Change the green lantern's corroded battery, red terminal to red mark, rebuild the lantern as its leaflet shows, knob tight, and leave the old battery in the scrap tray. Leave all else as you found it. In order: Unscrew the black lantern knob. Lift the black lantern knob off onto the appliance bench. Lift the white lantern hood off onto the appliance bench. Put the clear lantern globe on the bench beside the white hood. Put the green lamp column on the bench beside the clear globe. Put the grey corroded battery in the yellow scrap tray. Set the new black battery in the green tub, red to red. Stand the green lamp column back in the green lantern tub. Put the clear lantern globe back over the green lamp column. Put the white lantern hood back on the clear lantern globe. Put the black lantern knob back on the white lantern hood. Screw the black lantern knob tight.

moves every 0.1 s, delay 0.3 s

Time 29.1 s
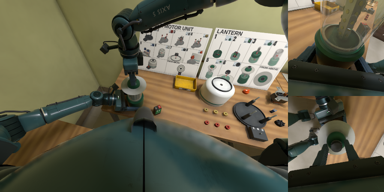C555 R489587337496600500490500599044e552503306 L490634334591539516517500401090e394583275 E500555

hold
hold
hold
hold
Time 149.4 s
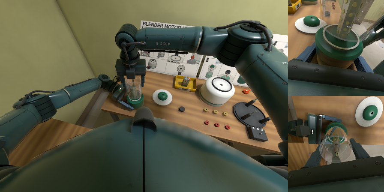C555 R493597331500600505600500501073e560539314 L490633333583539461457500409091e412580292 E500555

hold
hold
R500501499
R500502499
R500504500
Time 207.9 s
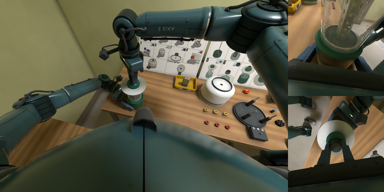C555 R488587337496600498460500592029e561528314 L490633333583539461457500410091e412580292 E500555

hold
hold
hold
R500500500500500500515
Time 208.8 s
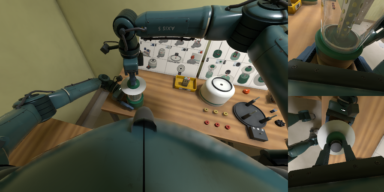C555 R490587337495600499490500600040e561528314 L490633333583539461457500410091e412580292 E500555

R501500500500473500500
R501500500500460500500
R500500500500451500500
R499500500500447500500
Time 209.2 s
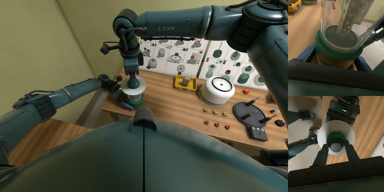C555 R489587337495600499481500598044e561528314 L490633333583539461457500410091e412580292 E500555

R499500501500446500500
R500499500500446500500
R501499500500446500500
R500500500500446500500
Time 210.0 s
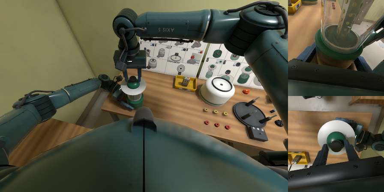C555 R484587334501600495400501500044e561530314 L490633333583539461457500410091e412580292 E500555

R499500500500446500500
R500500500500446500500
R500500499500446500500
R500500499500446500500
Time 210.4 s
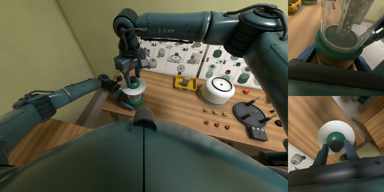C555 R484587330504600497439500421044e561532314 L490633333583539461457500410091e412580292 E500555

R500500500500446500500
R500500500500446500500
R500500501500446500500
R500500501500446500500
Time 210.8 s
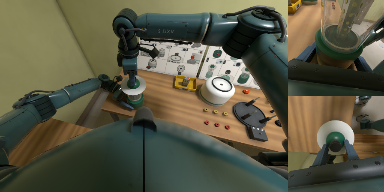C555 R487587327505600501515500401044e561533314 L490633333583539461457500410091e412580292 E500555

R500500500500446500500
R500500500500445500500
R500500500500448500500
R501500500500457500500
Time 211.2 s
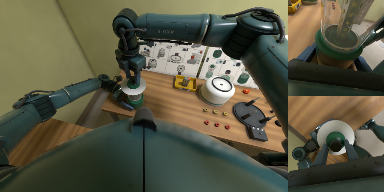C555 R491587328503600504582500442044e561533314 L490633333583539461457500410091e412580292 E500555

R501500500500469500500
R500500500500483500500
hold
hold
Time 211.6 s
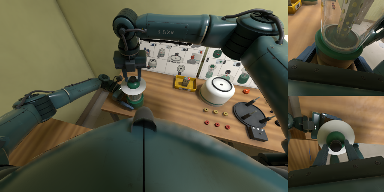C555 R493587331499600505599500513044e561534314 L490633333583539461457500410091e412580292 E500555

R500500500500501500495
hold
R500500500500500500495
R500500500500500500495
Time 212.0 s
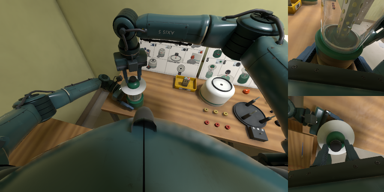C555 R493587332498600505596500528044e561534314 L490633333583539461457500410091e412580292 E500555

R500500500500500500495
R500500500500500500495
R500500500500500500495
hold
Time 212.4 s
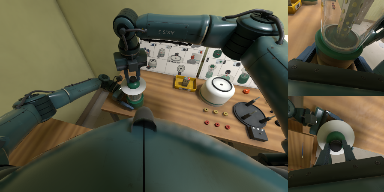C555 R493587332498600505596500527034e561534314 L490633333583539461457500410091e412580292 E500555

R501500500500500500495
hold
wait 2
R500500500500510500500
R500500499500521500500
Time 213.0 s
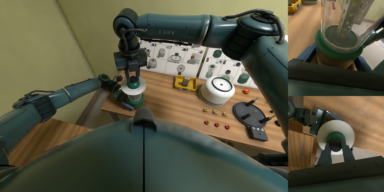C555 R494587332498600505596500527029e562534314 L490633333583539461457500409091e412580292 E500555

R500501500499530500500
R500501500499536500500
R500501500500539500500
R500501500500540500500
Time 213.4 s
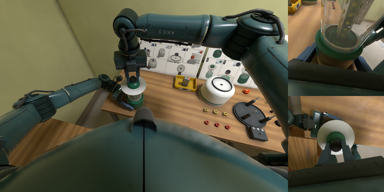C555 R493587331499600505600500507029e562534314 L490633333583539461457500410091e412580292 E500555

R500501500500540500500
R500501500500538500500
R500500500500531500500e499496500
R500500500500523500500
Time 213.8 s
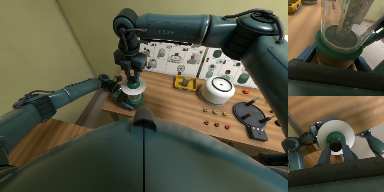C555 R492587329502600504587500451029e561534314 L490633333583539461457500410091e412580292 E500555

R500500500500513500500
hold
hold
R500500500500507500500
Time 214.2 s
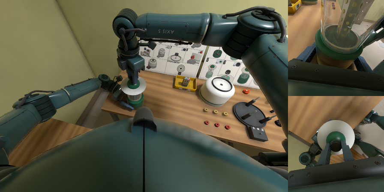C555 R490587328504600503560500420029e561533314 L490633333583539461457500410091e412580292 E500555

R501500500500515500500
R501500500500523500500
R501500499500528500500
R500500499500530500500
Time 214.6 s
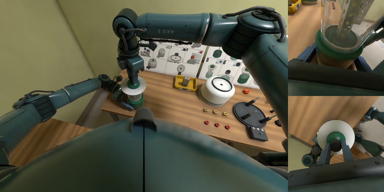C555 R489587327504600503552500415029e561533314 L490633333583539461457500410091e412580292 E500555

R500500500500528500500
R500501500499523500500
R500501500499517500500
R501501499500509500500
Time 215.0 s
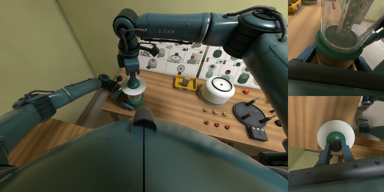C555 R487587327504600501514501401029e562532314 L490633333583539461457500410091e412580292 E500555

R501501499500503500500
hold
hold
R500501500500507500500
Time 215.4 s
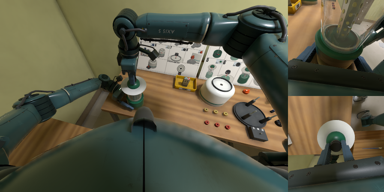C555 R486587328505600500493500400029e561532314 L490633333583539461457500410091e412580292 E500555

R500500500500516500500
R500500500499523500500
R500500499500527500500
R500500499500529500500
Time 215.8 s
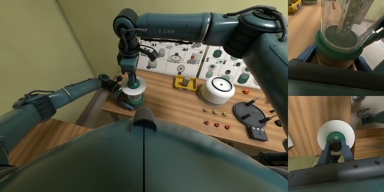C555 R486587328504600500485500401029e562532314 L490633333583539461457500410091e412580292 E500555

R501500500499529500500
R500500500499524500500
R500500499500517500500
R500500499500509500500
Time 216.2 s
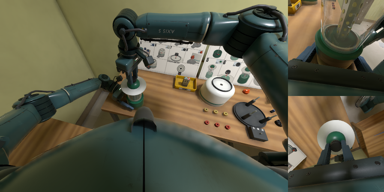C555 R485587329504600498452501412029e561532314 L490633333583539461457500410091e412580292 E500555

hold
hold
R500500499499509500500
R500500499499518500500
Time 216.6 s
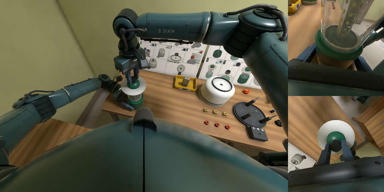C555 R484587330503600497431500428029e561532314 L490633333583539461457500410091e412580292 E500555

R500500499500525500500
R500500500500529500500
R500500500500526500500
R500501500500520500500
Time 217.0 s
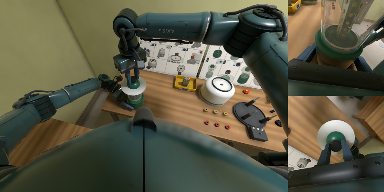C555 R484587331503600497422500438029e561532314 L490633333583539461457500410091e412580292 E500555

R500500499500511500500
hold
R500500500
hold
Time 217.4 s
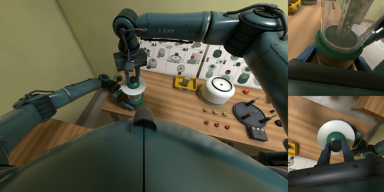C555 R484587332501600496404500471029e561531314 L490633333583539460457500410091e412580292 E500555

R500500500500502500505
R500500500500509500500
R500500500500517500500
R500500501500525500500
R500500501500529500500
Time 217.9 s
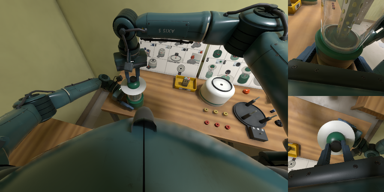C555 R484587333501600496403500475029e561531314 L490633333583539460457500410091e412580292 E500555

R501500501500526500505e499496500
R501500501500520500500
R501500500500511500500
hold
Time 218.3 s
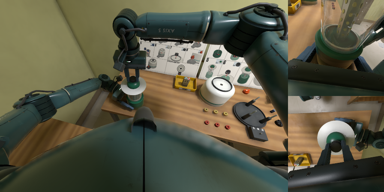C555 R484587334500600495401500511028e561531314 L490633333583539460457500410091e412580293 E500555

hold
R500500501500501500490
R501499500
hold
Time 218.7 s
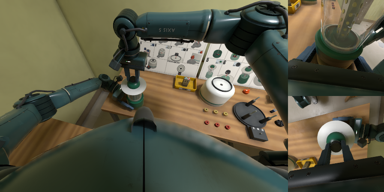C555 R484587335499600495403500523028e562530314 L490633333583539460457500410091e413580293 E500555

hold
R500500501500504499500 L500501500500499499500
R500500501500507499500
R500500501500509500500
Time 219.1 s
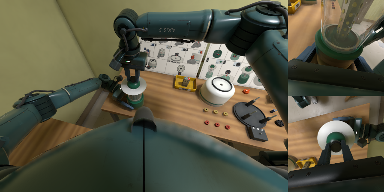C555 R485587335498600495403500524028e562530314 L490633333583539460457500410091e412580293 E500555

R500500501500509500500
R500500501500506500500
R500500501500503500500
hold
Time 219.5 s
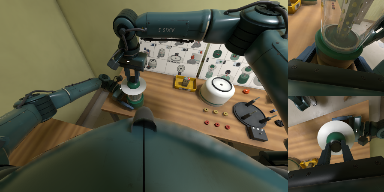C555 R485587335498600495405500532028e561530314 L490633333583539460457500410091e413580293 E500555

hold
R500500501500504500500
R500500500500507500500
R500500500500508500500
R500500500500508500500
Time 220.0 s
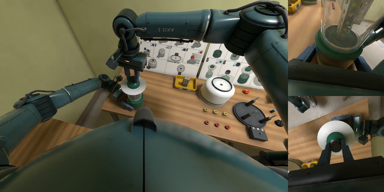C555 R485587336498600495406500535028e561530314 L490633333583538460457499410091e413580293 E500555

hold
R500499501500503500500
hold
hold
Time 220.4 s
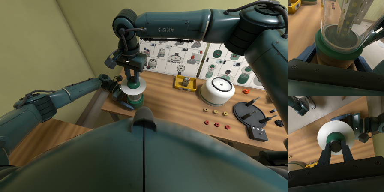C555 R485587336498600496410500543028e561530314 L490633333583538460457500410091e413580293 E500555

R500499500500504500500
R501499500500507500500
R501499500500508500500
R501500500500508500500
